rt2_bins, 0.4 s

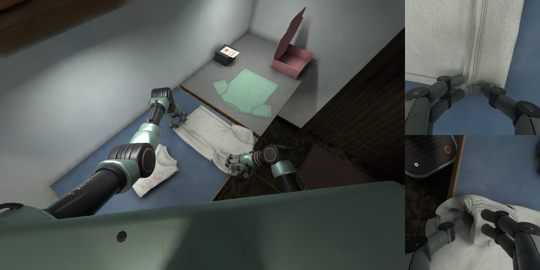R 344 -172 819, 17 50 -85, 41 75 52, 24, tips 0 -21 146, 12 20 147, -12 20 147. L 610 64 816, 6 -19 -98, -69 70 -18, 22, tips 0 20 146, 12 -19 147, -12 -19 147. Base. Camera 119 -8 1540, 49 -5 -87, -11 -99 0

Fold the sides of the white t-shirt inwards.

0 133 114 145 116 125 140 199 128 128 128 128 128 128 128 128 128 128 129 141 120 121 128 204 128 128 128 128 128 128 128 128 128 128 128 128
